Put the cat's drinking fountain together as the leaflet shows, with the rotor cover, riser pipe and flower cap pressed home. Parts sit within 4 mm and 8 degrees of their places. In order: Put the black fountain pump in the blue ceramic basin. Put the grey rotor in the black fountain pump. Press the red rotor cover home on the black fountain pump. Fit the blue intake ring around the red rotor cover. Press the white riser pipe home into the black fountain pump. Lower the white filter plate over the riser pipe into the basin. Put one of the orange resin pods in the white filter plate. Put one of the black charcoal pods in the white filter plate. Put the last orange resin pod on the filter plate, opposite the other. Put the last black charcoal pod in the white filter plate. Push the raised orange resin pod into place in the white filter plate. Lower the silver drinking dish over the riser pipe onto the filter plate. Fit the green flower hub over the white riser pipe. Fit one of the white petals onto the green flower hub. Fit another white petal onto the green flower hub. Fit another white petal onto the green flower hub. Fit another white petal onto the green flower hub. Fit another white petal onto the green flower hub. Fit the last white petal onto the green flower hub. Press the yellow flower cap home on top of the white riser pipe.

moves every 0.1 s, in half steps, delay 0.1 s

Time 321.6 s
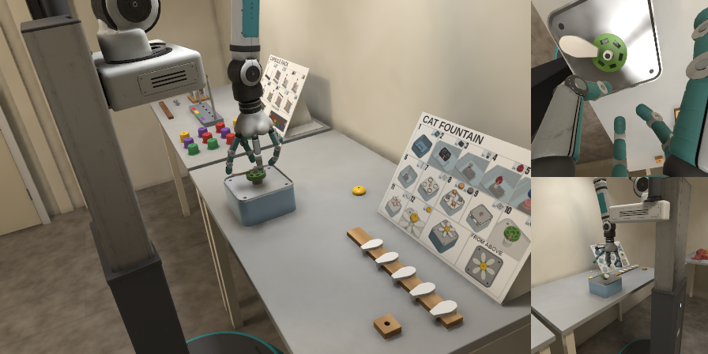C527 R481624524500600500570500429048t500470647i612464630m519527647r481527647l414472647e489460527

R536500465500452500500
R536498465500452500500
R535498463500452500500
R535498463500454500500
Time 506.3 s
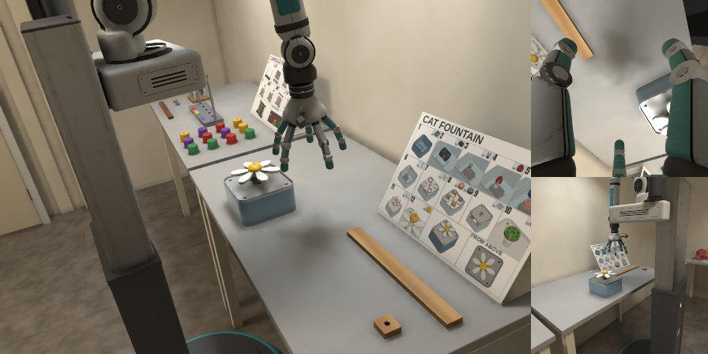C527 R512611500500600500453500588158t500410647i586472646m553573647r447573646l414472646e490449497

done
